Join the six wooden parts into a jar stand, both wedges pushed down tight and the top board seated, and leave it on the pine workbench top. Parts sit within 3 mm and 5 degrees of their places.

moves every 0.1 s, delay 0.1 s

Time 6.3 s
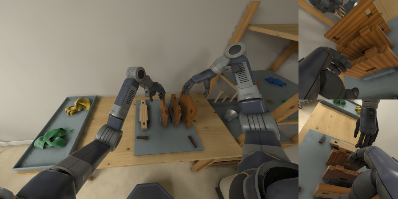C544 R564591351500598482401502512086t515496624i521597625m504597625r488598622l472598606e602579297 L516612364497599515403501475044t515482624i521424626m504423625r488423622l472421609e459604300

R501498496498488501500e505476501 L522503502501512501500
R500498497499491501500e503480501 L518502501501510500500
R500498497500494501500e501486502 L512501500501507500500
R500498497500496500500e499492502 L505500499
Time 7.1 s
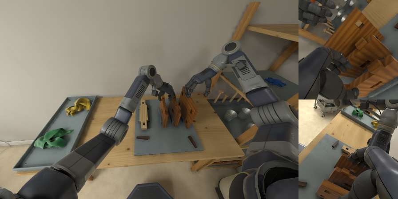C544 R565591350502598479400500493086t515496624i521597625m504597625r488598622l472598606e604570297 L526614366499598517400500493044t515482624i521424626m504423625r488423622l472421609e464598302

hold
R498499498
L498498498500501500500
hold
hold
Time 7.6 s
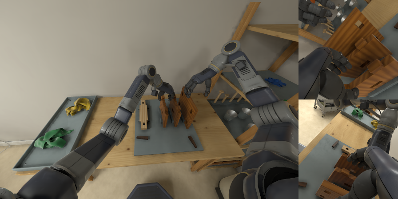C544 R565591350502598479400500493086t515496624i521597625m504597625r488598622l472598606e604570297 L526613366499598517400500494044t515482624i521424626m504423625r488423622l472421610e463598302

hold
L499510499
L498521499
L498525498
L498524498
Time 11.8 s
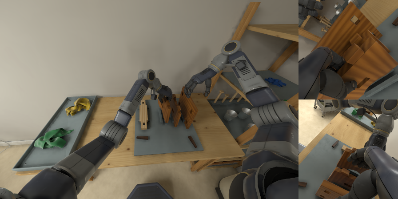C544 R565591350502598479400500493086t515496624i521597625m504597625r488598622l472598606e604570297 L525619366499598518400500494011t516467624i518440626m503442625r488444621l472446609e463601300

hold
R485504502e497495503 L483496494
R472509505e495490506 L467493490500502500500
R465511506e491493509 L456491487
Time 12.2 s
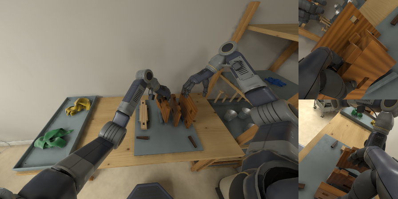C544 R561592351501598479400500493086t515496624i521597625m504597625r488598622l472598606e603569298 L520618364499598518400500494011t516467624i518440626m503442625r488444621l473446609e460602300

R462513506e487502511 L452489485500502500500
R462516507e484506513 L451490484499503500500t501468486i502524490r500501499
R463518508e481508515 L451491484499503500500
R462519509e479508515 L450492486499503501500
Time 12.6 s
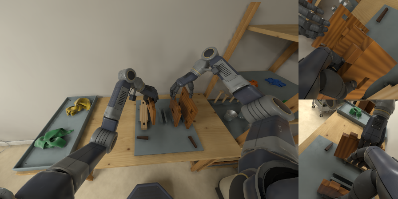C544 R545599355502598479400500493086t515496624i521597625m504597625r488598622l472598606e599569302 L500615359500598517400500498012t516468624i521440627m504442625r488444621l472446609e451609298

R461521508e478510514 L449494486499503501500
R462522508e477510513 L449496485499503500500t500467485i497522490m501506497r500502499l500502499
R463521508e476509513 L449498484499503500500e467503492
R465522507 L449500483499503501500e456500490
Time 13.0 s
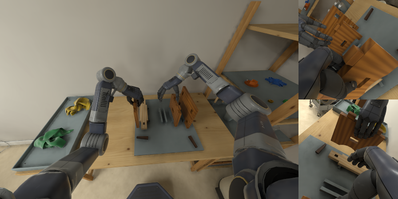C544 R526610360502598479400500493086t515496624i521597625m504597625r488598622l472598606e587573310 L475612352500599517400500502012t516468624i520441626m504442625r488443621l472446609e437613294

R466523507 L448502483499503501500e454499487
R467525507 L449505484499503500500e455499484
R468526507 L451507485499502500500e457497481
R469527507 L451509485499502500500e458495478
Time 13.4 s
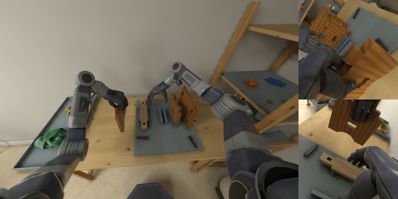C544 R514620363502598479400501493086t515496624i521597625m504597625r488598622l472598606e579576313 L455615347500599516400499506012t516468624i520441626m504442625r488443621l472446609e422613289

R470527506 L452511484499503500500e460494476
R471527506501501500500 L453512484499503500500e462492475
R472525506 L455513486e466490475
R476522505 L465519489499501501500t500467485i500523490r500501500l502501500e474491477
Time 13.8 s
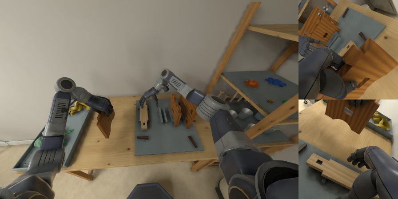C544 R500632367502598479400501494086t515496624i521597625m504597625r488598622l472598606e565580317 L434620340501599515400500510012t516468624i520441626m504442625r488443621l472446609e404611278

R480519503 L477524492e481494481
R485515502 L488522496500501500500e488497487
R490510501 L497517498i504524490l500501500e496501493
R496504500 L501509499
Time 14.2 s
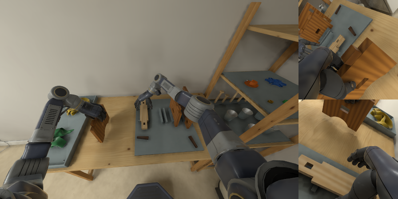C544 R491641370502598479400501494086t515496624i521597625m504597625r488598622l472598606e550582318 L425632338501599515401500511012t514468624i517440626m504441625r488443621l474446609e395609268

R500501498500500501500
Li499522491m500506498l499502499
hold
R501498498
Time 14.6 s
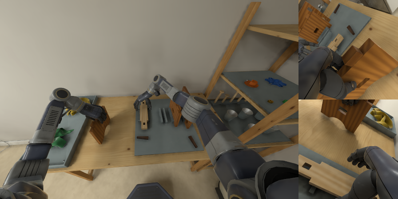C544 R491641370501598479400500494086t515496624i521597625m504597625r488598622l472598606e549582317 L425633338501599515401499511012t515468624i519440626m504441625r488443621l473446609e395609268

Lt501468486i501524490l499501500
L502498499
L503498499
Li494518493m500505498l500503499
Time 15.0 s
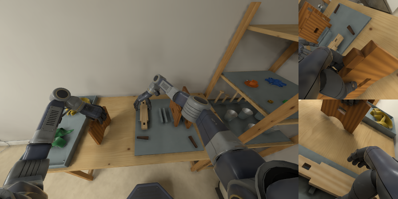C544 R491641370501598479400500494086t515496624i521597625m504597625r488598622l472598606e549582317 L425632338501599515401499511012t516470625i527443626m504442625r488442621l472444610e395609268

Lt500465484i492515493m500504498
hold
Li496520491l502503499
R501505498 L501499498t502468486i499524490m501506497
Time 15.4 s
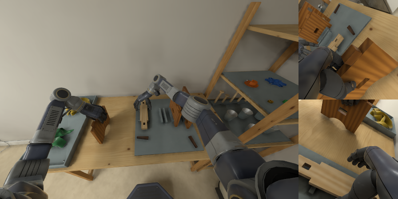C544 R490641370501598479400500494086t515496624i521597625m504597625r488598622l472598606e549582317 L425632338501599515401499511012t514467624i519439627m504441625r487442621l471446609e395609268

R502515497 L501500498501499501500
R502522497 L501500499501497501500i503526489m501507497
R501524498 L502500499501497500500
R500521497 L502500498501498500500
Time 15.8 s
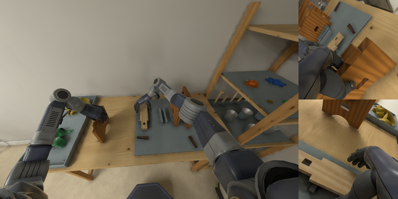C544 R491649370501598479400500494086t515496624i521597625m504597625r488598622l472598606e546584317 L425633338500599516400499509012t514467624i518440626m505441625r488443621l473446609e395610267

R501516496501500500500 L502499498501497501500
R502510496 L502499499501497501500
L502499499501498501500l500502499
L502500498501498501500
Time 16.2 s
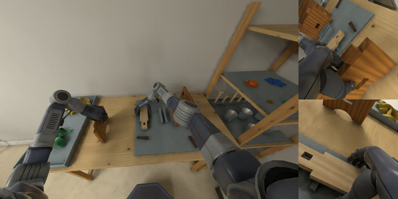C544 R491656369501598480400500494086t515496624i521597625m504597625r488598622l472598606e541586316 L425634338499599517400498505012t514467624i518440626m505441625r488443621l473446609e396612266

L502500498501497501500
L501500499501497500500
L501499499501497500500
L502499499501497501500
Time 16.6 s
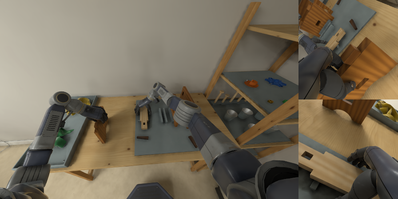C544 R490655369501598480400500494086t515496624i521597625m504597625r488598622l472598606e541586316 L425634338497598518400497500012t514467624i518440626m505441625r488443621l472446609e396613264

L502500499502498501500
L502500499502498501500
L502500499501497501500
hold
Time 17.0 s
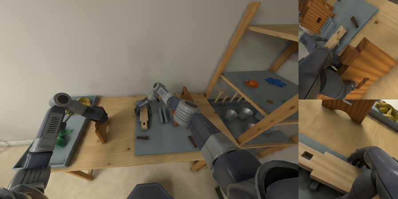C544 R490655370501598480400500494086t515496624i521597625m504597625r488598622l472598606e541586316 L426635338495598520400496496012t514468624i518440626m505441625r488443621l471446609e397614263

L501500498501499500500
R502499497
hold
L502499499t505468486m499506498
hold
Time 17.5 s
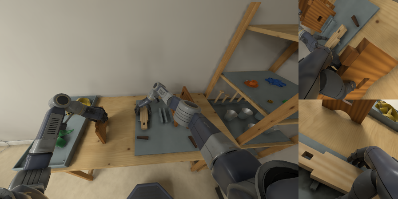C544 R491656369501598480400500494086t515496624i521597625m504597625r488598622l472598606e541586316 L426635338495598520400496495012t513468624i518440626m505441625r488443621l471446609e397615262

Rt500505500i500496500m500496500r500496500l500498501
Rt500513500i500488500m500488500r500488500l501492503
Rt500513500i500488500m500488500r500488500l501491503
Rt500512500i500489500m500488500r500488500l500491502
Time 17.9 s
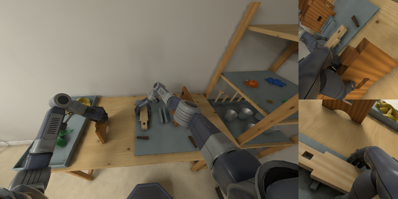C544 R491656369501598480400500494075t515502624i521592625m504592625r488593622l472595607e541586316 L426635338495598520400496495012t514468624i518440626m503441625r488443621l471446609e397615262

Rt500505500i500498500m500499500r500494500l500493501
Rt501519498i500491499m500496499r500495500l500493500
Rt502536492i500483498m500491498r500496499
Rt504545486i499476496m500487497r500493499
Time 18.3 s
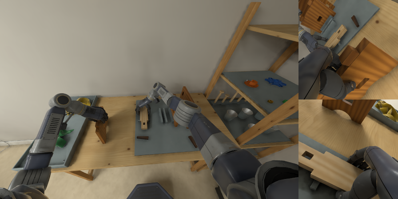C544 R491656369501598480400500494057t515512624i521583625m504584625r488583622l473584609e541586316 L426635338495598520400496495012t514468624i518440626m503441625r488443621l471446609e397615262

Rt503542487i499477496m500488498l500498501
Rt502540488i500476496m500486498l500496501
Rt501534491i500480497m501488498r501494500l500497500
Rt499527494i500484498m501491499r501496500l501499500
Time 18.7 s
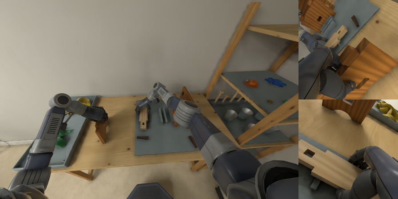C544 R491656369501598480400500494054t517514624i520583625m503583625r487582621l472582609e541587316 L426635338495598520400496495012t514468624i518440626m503441625r488443621l471446609e397615262

Rt498519497i500488499m501494499r501497500
R501493498t497514498i500491500m500495500r500498500
R501486499t497510499i500493500m500496500l500501500
R502480499t497509499i500495500m500497500r500499500
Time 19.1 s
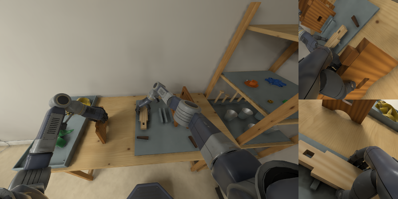C544 R490655369501598480400500494055t516512624i521582625m504582625r488582622l473582609e541586316 L426635338495598520400496495012t514468624i518440626m503441625r488443621l471446609e397615262

R502478497t499512499i500494500r500498500 Lr499501500l500502500
R501478497t500520497i500490499m500494499r500497500
R501481498t502530494i500485498m500492498r501496499l500499500
R501488499t502532493i500484498m500491498r501495499
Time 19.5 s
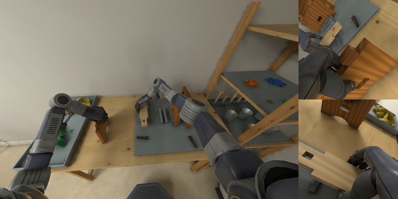C544 R490646370501598480400500494056t514512624i521582626m504582626r487582622l473583609e548585317 L426635338495598520400496495012t514468624i518440626m503441625r487443622l471446609e397615262

Rt502531494 Ll501501499
Rt501528494i500485498r500496500l500499500
Rt501526495i500486498m501492499
Rt501524496i500488499m501493499
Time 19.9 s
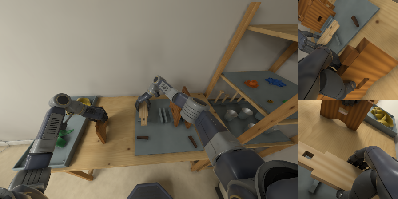C544 R490644370501598480400500494054t515512624i521582625m504582625r488582622l473582609e549584317 L426635338495598520400496495012t514468624i518440626m503441625r486443622l471446609e397615262

Rt501521497i500489499m500494499r500497500
R502499497t500519497i500490499
R503499497t500518498i500491499m500495499
hold
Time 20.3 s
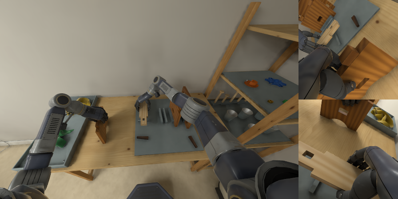C544 R491644370501598480400500494055t515512624i521582626m504582625r487582622l473582609e549584317 L426635338495598520400496495012t514468624i518440626m503441625r486443622l471446609e397615262

Rt500520497i499490499m500494499
Rt500523496i499489499
Rt501524496i500488499m500493499
R500498497500502500500t501525496r500496499
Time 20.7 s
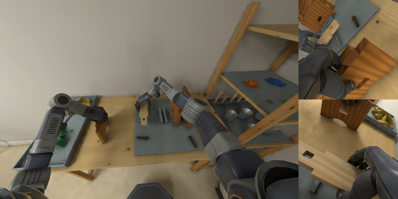C544 R491644370501598480400500494055t515512624i521582625m504582625r487582622l473582609e549584317 L426635338495598520400496495012t514468624i518440626m503441625r486443622l471446609e397615262

R498499495500507500500i500487499l499499500
R497500493500511500500
R495500491500515500500
R493500489500517500500e527508494
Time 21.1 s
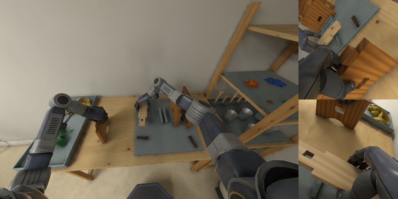C544 R490644368500598479400500503055t515512624i521582626m504582625r487582621l472581609e556587316 L426635338495598520400496495012t514468624i518440626m503441625r486443622l471446609e397615262

R493500489500517501500t500524496r501497500l501498500e524506494
R493500490500518501500e520506494
R492501490500518500500e517506494
R492501489500518501500e514503496
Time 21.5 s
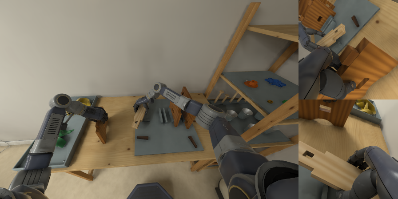C544 R486645364494598480405500530055t515512624i521582626m504582625r488582622l473581609e567591313 L426635338495598520400496495012t514468624i518440626m503441625r486443622l471446609e397615262

R492500489499518501500
R493500489499517500500 Lt505469487l501502499
R493500489500517500500
R492500489500518501500
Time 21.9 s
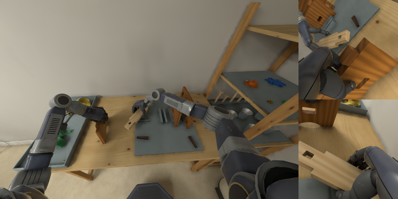C544 R481646360488598482416500555055t515512624i521582626m504582625r488582622l473581609e573591311 L426635338495598520400496495012t514468624i518440626m503441625r486443622l471446609e397615262

R492500489500518501500
R492501489499518500500e499495503
R491500488499518500500
R491500488500518500500
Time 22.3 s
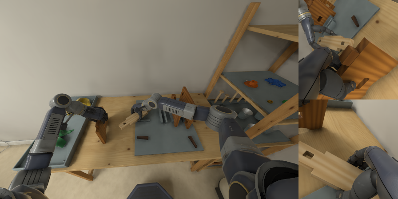C544 R477647356483598485434500575055t515512624i521582626m504582625r488582622l473581609e575589311 L426635338495598520400496495012t514468624i518440626m503441625r486443622l471446609e397615262

R492500488500518500500
R492500489499517501500
R491500490500517501500e486507501
R490501490500517500500e482506502
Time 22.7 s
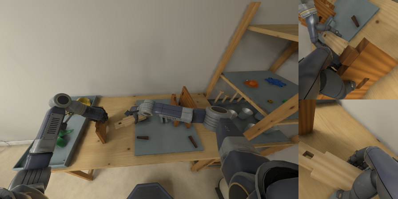C544 R473647351479597490457500590055t515512624i521582626m504582625r488582622l473581609e572592311 L426635338495598520400496495012t514468624i518440626m503441625r486443622l471446609e397615262

R483500490500514500500e476506503
R478499490500510500500e472504503
R479499492500505500500e475500503
R484498494500502500500
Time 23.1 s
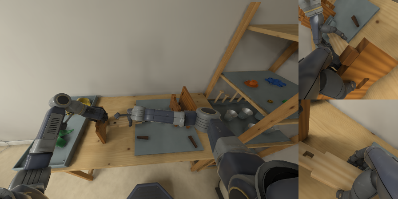C544 R464648347477597495478500598055t515512624i521582626m504582625r488582622l473581609e559595313 L426635338495598520400496495012t514468624i518440626m503441625r486443622l471446609e397615262

R493498497
R499498499
hold
hold
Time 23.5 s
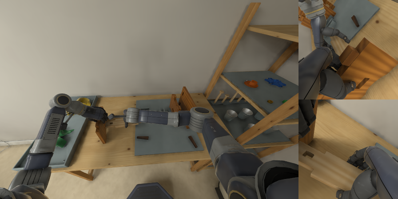C544 R461647346478597495479500598055t515512624i521582626m504582625r488582622l473581609e557594313 L426635338495598520400496495012t514468624i518440626m503441625r486443622l471446609e397615262

Rt499523496i500488499m501494499r500497500
hold
R501499500
hold
hold
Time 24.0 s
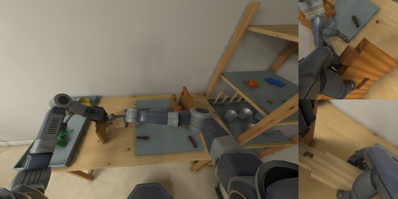C544 R461648347478597495479500598055t515512624i521582626m504582625r488582622l473581609e557594313 L426635338495598520400496495012t514468624i518440626m503441625r486443622l471446609e397615262

R500498499500499501500
R499498500501499502500
hold
R501499499500500501500
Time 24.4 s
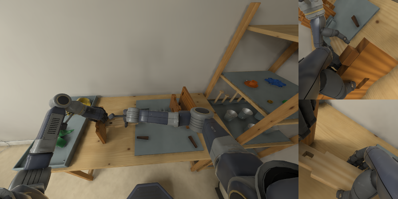C544 R460647347476597495478499598055t515512624i521582626m504582625r488582622l473581609e557595313 L426635338495598520400496495012t514468624i518440626m503441625r486443622l471446609e397615262

hold
R502498499
hold
R501500500
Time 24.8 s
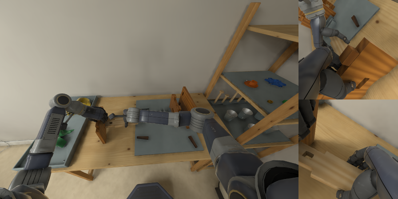C544 R460647347475597495478499598055t515512624i521582626m504582625r488582622l473581609e558595313 L426635338495598520400496495012t514468624i518440626m503441625r486443622l471446609e397615262

R500501500500499500500
R499500499
R498499498
R498498498
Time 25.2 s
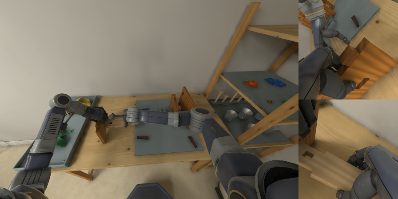C544 R459648347476597495477500597055t515512624i521582626m504582625r488582622l473581609e557595313 L426635338495598520400496495012t514468624i518440626m503441625r486443622l471446609e397615262

R499498498
R498498499
R498498499
R498499498
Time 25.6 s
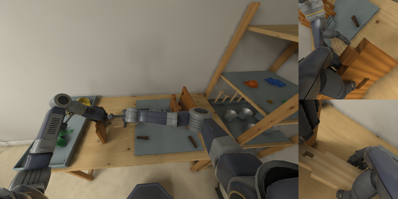C544 R458648347476597495477500597055t515512624i521582626m504582625r488582622l473581609e556595313 L426635338495598520400496495012t514468624i518440626m503441625r486443622l471446609e397615262

R497499498
Rt501523496
hold
hold
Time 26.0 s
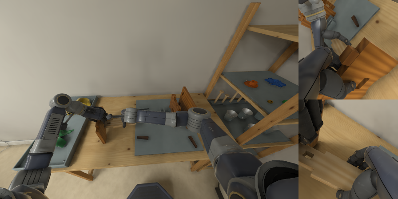C544 R457648347476597495477500597055t515512624i521582626m504582625r488582622l473581609e555595313 L426635338495598520400496495012t514468624i518440626m503441625r486443622l471446609e397615262

R495498497
R488498496
R484498495e482496502
R482497494e481495502
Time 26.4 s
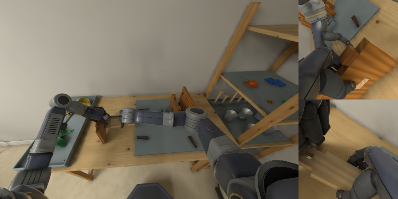C544 R452647345476597494477500597055t515512624i521582626m504582625r488582622l473581609e550594313 L426635338495598520400496495012t514468624i518440626m503441625r486443622l471446609e397615262

R483497494e481497500
R486497495e484498499
R489497496e487498500
R491498496e489498500
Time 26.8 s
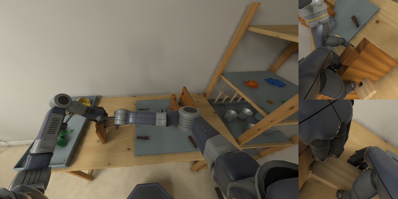C544 R445647344476597495477500597055t516512624i521582626m504582625r488582622l473581609e543593314 L426635338495598520400496495012t514468624i518440626m503441625r486443622l471446609e397615262

R496498498
hold
hold
hold
R500499499t500511499i500494500m500497500r500498500l500499500
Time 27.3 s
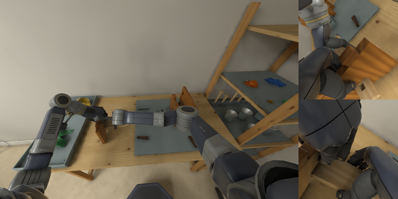C544 R444646343476597495477500597055t515512624i521582626m504582625r488582622l473581609e542593314 L426635338495598520400496495012t514468624i518440626m503442625r486443622l471446608e397615262

Rt500501500i500499500m500499500r500500501l499500500
Rt500499500i500502500m500502500r500502500l500502500
Rt500498500i500503500m500503500r500503500
Rt501497500i500504500m500504500r500504499l501504500
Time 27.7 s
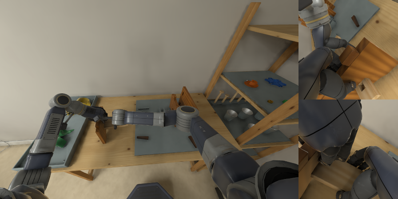C544 R443646343476597495477500597058t515510624i521583626m504583626r487582622l472582609e542593313 L426635338495598520400496495012t514468624i518440626m503442625r486443622l471446608e397615262

Rt500492500i500507500m500507500r500507500l500510499
Rt500490500i500509500m500509500r500510500l500512498
Rr500508500
Rl500503499
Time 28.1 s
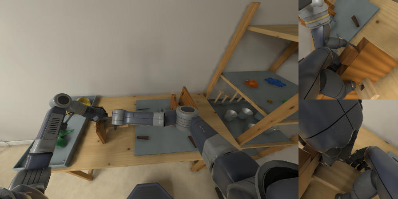C544 R443646343475597495477500597073t515503624i521591626m504590626r487591622l473593608e542593314 L426635338495598520400496495012t514468624i518440626m503441625r486443622l471446608e397615262

hold
hold
hold
R502491499
R502477500
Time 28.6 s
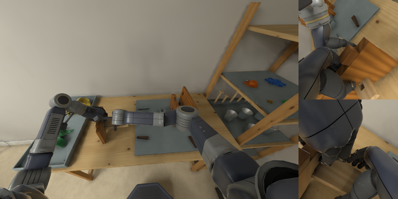C544 R444645343476597495477500597080t515499624i521594626m504594626r487595622l473596607e542592314 L426635338495598520400496495012t514468624i518440626m503441625r486443622l471446608e397615262

R509469502501497499500
R521468504502493498500e522485508
R531473505503489498500e535486507 L500500499500500498500
R539483507504485497500e543491503 L498500498501501495500
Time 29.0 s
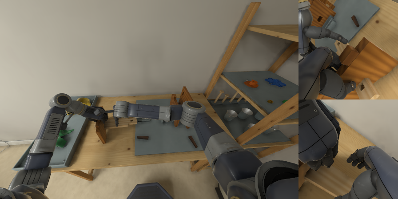C544 R450633345478597495470498595080t515499624i521594626m504594626r487595622l473596607e547588316 L426635338495598520400496495012t514468624i518440626m503441625r486443622l471446608e397615263

R542490508504484497500e546494499 L496500497501502494500
R542492509504484497500e546493495 L496500497501503494500
R543491510504483497500e544492493 L495500497501504494500t505470488m501506497r500502499l501502500
R543490509504483496500e542491491 L493500496501504493500t502470488i502525489m500505497r502505498l498501500
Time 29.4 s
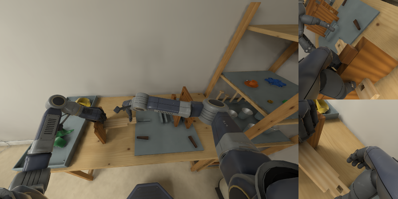C544 R468629349483599497447494585080t515499624i521594626m504594626r487595622l473596607e567584315 L424635338505598521400505499012t514468624i518440626m503441625r486443621l471446608e397616261

R543490508504484496500e539491488 L492500496501504493500
R542491508504484497500e536491486 L492501497501505493500
R542492509505483497500 L493501497501505493500r500503499l503499501
R542492510505483496500 L494502497501504494500
